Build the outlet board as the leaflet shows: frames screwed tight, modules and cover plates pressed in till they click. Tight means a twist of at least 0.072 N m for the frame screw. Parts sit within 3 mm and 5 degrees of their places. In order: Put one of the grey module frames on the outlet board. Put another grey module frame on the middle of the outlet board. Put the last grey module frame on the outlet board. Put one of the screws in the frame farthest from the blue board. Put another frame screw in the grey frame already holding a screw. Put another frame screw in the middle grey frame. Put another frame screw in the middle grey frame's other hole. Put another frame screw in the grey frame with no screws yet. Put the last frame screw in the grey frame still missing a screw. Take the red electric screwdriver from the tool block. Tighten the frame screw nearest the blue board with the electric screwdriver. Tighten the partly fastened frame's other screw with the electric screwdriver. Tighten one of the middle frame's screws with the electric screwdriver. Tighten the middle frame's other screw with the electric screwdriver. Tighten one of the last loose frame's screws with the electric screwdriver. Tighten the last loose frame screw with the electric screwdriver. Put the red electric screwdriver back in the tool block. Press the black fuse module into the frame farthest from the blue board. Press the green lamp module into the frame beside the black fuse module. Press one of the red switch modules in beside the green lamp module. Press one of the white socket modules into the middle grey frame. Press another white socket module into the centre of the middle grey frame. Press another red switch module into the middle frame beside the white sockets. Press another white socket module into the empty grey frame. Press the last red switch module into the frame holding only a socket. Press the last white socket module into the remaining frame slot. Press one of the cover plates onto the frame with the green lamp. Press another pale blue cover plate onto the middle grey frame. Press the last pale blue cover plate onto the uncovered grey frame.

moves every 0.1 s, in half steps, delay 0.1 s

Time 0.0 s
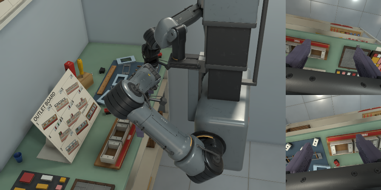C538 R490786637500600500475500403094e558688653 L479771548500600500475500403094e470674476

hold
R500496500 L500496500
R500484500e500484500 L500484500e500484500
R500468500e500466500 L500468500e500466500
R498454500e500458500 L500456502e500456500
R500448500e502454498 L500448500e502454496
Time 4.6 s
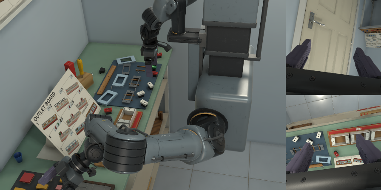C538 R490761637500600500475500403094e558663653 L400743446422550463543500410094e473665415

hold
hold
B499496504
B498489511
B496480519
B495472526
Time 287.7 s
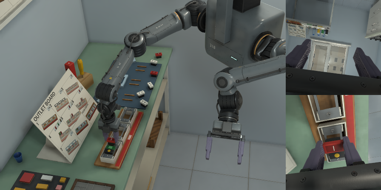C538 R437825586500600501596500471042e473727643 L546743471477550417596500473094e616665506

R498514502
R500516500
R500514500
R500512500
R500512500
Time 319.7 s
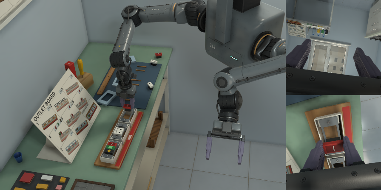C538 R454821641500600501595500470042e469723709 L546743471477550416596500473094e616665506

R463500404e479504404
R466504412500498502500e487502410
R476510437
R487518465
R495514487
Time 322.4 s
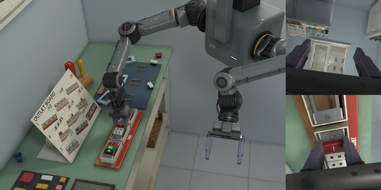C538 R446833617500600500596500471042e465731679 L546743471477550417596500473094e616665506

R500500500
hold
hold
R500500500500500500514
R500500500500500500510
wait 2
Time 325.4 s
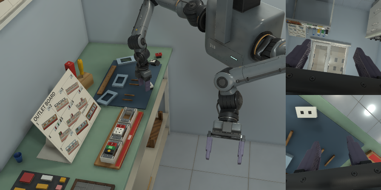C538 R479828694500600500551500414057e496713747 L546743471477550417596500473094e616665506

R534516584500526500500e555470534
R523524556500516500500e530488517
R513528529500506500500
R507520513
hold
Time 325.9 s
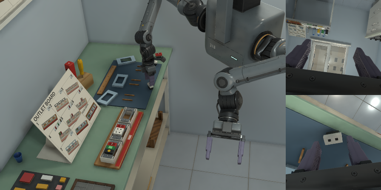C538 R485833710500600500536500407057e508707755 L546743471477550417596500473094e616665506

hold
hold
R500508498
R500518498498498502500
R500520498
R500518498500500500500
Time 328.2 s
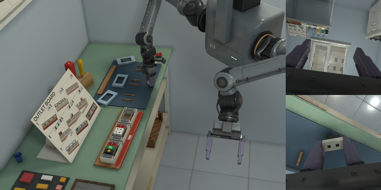C538 R486834710500600500537500407042e506707754 L546743471477550417596500473094e616665506

R502474500
R502486500
R500496500
hold
hold
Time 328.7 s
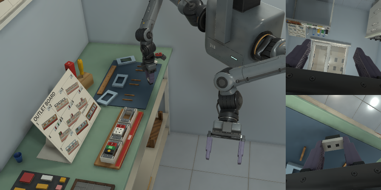C538 R486829710500600500537500407042e510705756 L546743471477550417596500473094e616665506

R497480494
R492462483500498500500
R480466460500486500500
R468482437500474500500
R464494420500468500500
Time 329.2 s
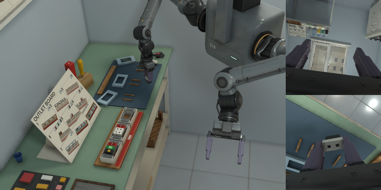C538 R483823704500600499544499410042e510704756 L546743471477550417596500473094e616665506

R462498412500468500500
R461500410502468500500
R457500409502468500500
R455498407500468500500
R455498409500466500500e435530429
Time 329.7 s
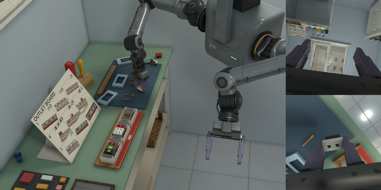C538 R473823682500600500567500426042e491716743 L546743471477550416596500473094e616665506

R457502409500466500500e437524423
R459502408500468500500
R463500410500468500500
R461498410500468502500
R460500416500468500500
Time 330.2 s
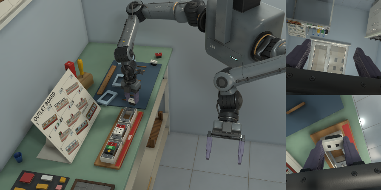C538 R461823656500600500587500451042e475723721 L546743471477550416596500473094e616665506

R463502426500472500500
R473510449500482502500
R486518475500492500500
R495514491500498500500
hold
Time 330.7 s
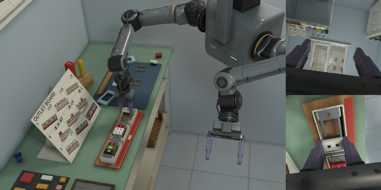C538 R453825639500600500596500471042e468727704 L546743471477550416596500473094e616665506

hold
hold
R499502492
R498504484
R498508484
R497510490
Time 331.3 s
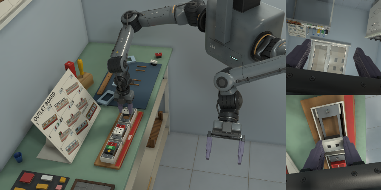C538 R453826637500600500596500471042e468728702 L546743471477550417596500473094e616665506

R498512496
R498512500
R500512500
R500512500
R500512500
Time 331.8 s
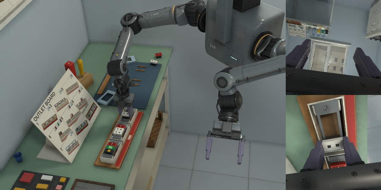C538 R452829636500600500596500471042e467730700 L546743471477550417596500473094e616665506

R500512500
R500516500
R502516500
R502516500
R504520500
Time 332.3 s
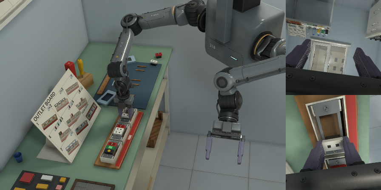C538 R452832636500600500596500471042e468731700 L546743471477550417596500473094e616665506

hold
hold
R502506500
R502502500
R500500500
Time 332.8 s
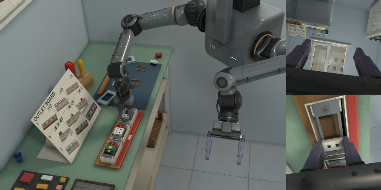C538 R452833636500600500596500471042e468731700 L546743471477550417596500473094e616665506

hold
hold
R500500500500498500514
R500500500500498500510e498492498
R500500500500500500500
hold
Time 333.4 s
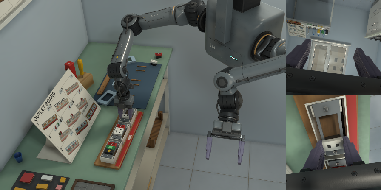C538 R452833636500600500596500471042e468731700 L546743471477550417596500473094e616665506

hold
hold
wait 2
R505482513500500500505
R509468531500498500500
R516474560500494500500
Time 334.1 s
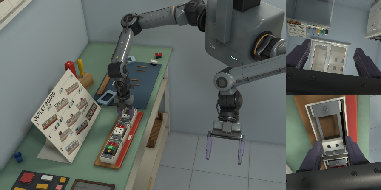C538 R453831637500600500596500471052e468730701 L546743471477550416596500473094e616665506

R526488585500492500500
R530498599500492500500
R530502603500492498500
R530504601500492498500
R530504599500492500500
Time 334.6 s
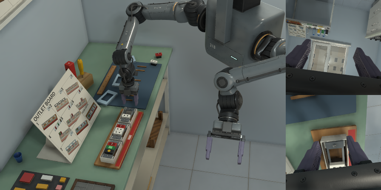C538 R459828660500600500598500478057e476724723 L546743471477550417596500473094e616665506

R532500600500492500500
R534498600500492500500
R532498602500492500500
R532500602500492500500
R530500599500492500500
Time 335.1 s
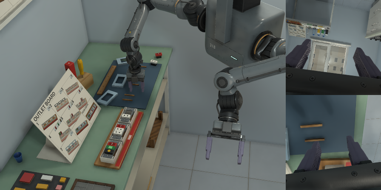C538 R468828688500600500599500486057e492715744 L546743471477550417596500473094e616665506

R530500599500492500500e568464547
R532500600500492500500e568464541
R534498602500492500500e569464535
R530500599500492500500e564462528
R530502599500492500500e554468519
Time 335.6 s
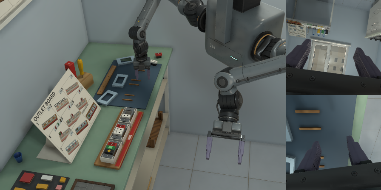C538 R477827716500600500600500494057e511705756 L546743471477550417596500473094e616665506

R530500599500492500500e551468515
R532500602500492500500e545470510
R532500602500492500500e541472508
R530500601500492500500e534476505
R528498599500492500500e530482505
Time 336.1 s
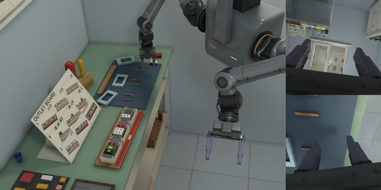C538 R485828745500600500600500502057e525696760 L546743471477550417596500473094e616665506

R526498599500490500500
R528500599502492500500
R528500601502492500500
R530498603500492500500
R532500604500492500500
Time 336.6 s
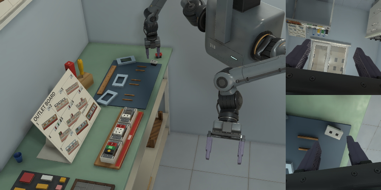C538 R493828773500600500599500510057e530692761 L546743471477550417596500473094e616665506

R533508598500492500500e504520504
R528516585500492502500e500526504
R519526556e490532503
R509530527502498500500
R503522506
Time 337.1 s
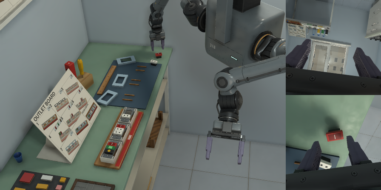C538 R501831797500600499599500517057e529698762 L546743471477550417596500473094e616665506

hold
R500500502
hold
R500502498
R500514496
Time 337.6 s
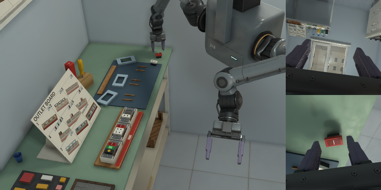C538 R501834798500600500598500517057e528700762 L546743471477550417596500473094e616665506

R498526496500502500500
R498528498
R500522500
R498514502e518522506
R500510500e545526512
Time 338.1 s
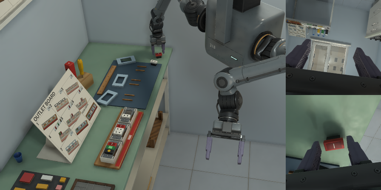C538 R501839797500600500599500517057e525705761 L546743471477550417596500473094e616665506

R504506498e535520508
R504504498e508506501
Re500500500
hold
R500500500
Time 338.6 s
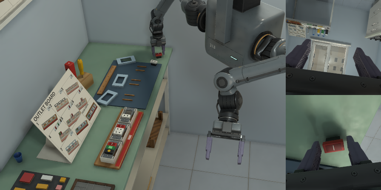C538 R501841797500600500599500517057e531709763 L546743471477550417596500473094e616665506

R498500500500500500460
R498500500500500500460
R500500500500500500460
hold
R500500500500500500460
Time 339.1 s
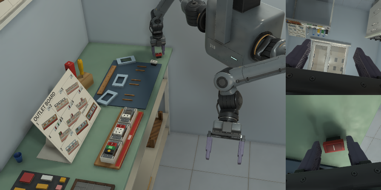C538 R501841797500600500599500517049e531709763 L546743471477550417596500473094e616665506

R500500500500500500490
R500498500500500500490
R500492500500500500490
R500484502
R500472502
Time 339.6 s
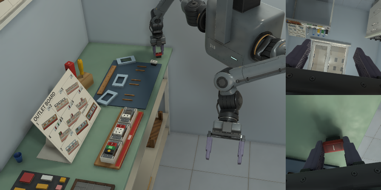C538 R501840797500600500599500516042e532708763 L546743471477550417596500473094e616665506

R500464500
R500466500
R498474498
R500486500
R500496500
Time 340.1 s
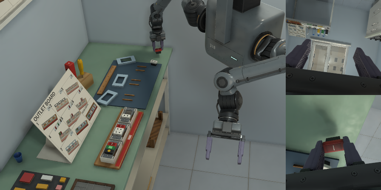C538 R501831797500600500599500517042e534701763 L546743471477550417596500473094e616665506

hold
hold
R499476494
R494454483
R486452456498504500500
R475464423498508500500
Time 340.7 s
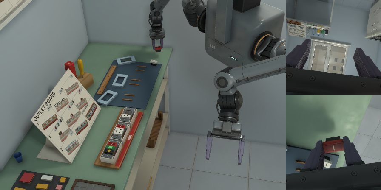C538 R500826796500600501599500516042e536697763 L546743471477550417596500473094e616665506

R471482405500508500500e514484499
R470496399500508500500
R468500394498510500500
R468500394498510498500
R468498396500508500500
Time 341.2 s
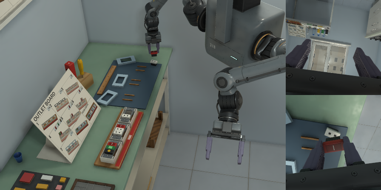C538 R493821770500600500600500508042e539692762 L546743471477550416596500473094e616665506

R468500398500508500500e476518500
R466500394500508500500e468526499
R462500392500508500500e454528495
R464502392498510500500e446528493
R468502392498510500500e439532488
